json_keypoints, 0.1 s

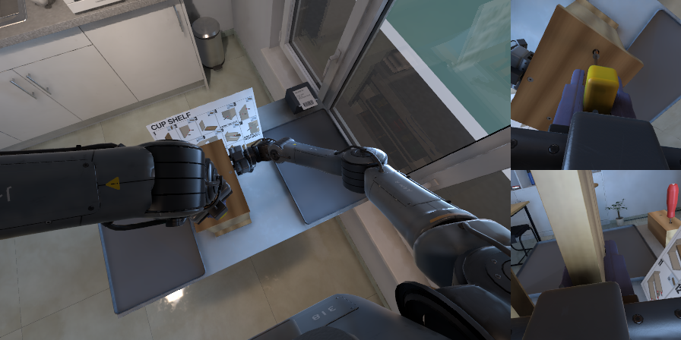R 506 11 220, 3 100 1, 100 -3 0, 20. L 330 32 434, -1 1 -100, -36 93 1, 26. Base. Camera 209 -21 962, 30 -13 -94, -40 -92 0
{"right": {"points": [502.0, -109.2, 218.5, 485.9, 11.4, 219.9, 526.1, 10.1, 219.8]}, "left": {"points": [331.6, 31.2, 553.6, 321.7, 53.5, 434.0, 338.3, 11.2, 433.3]}, "base": [0.0, 0.0, 0.000]}

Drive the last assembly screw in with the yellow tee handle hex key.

{"right": {"points": [502.3, -109.0, 219.4, 495.6, 11.2, 220.1, 515.7, 10.7, 220.1]}, "left": {"points": [329.7, 32.5, 547.7, 330.1, 42.8, 427.7, 328.0, 22.9, 427.6]}}
